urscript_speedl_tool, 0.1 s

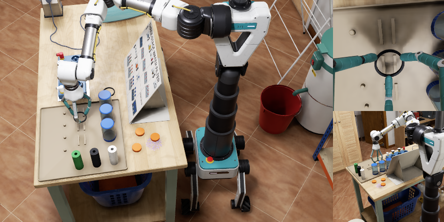R -385 1498 1158, 0 100 -1, 91 0 -42, 49, tips 0 -31 198, 27 16 199, -26 16 199. Base. Camera 2414, 1 78 62, 100 -1 0

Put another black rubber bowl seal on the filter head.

speedl(in_tool([0.205, -0.162, -0.066, -0.01, 0.08, 0.48]), a=5)
rq_move(205)
set_thumb([0.000, 0.000, 0.000])
set_index([0.000, 0.000, 0.000])
set_middle([0.000, 0.000, 0.000])
set_base([0.000, 0.000, 0.00])
